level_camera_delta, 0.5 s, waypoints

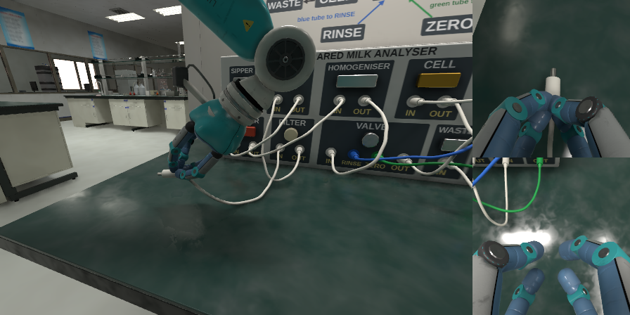R 469 -28 138, 18 82 54, 49 40 -77, 22, tips 0 -18 123, 18 0 123, 0 18 123, -18 0 123. L -91 118 295, -69 71 13, -36 -50 78, 0, tips 0 3 122, 6 0 124, 0 -9 122, -10 0 123. Base. Head 19 19. Camera 197, 0 33 95, 100 0 0

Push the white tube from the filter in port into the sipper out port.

R500500500500500500501t500500500i500500500m500500500r500500500 L505468520501533502500t500479484i467500471m500528477r530500476
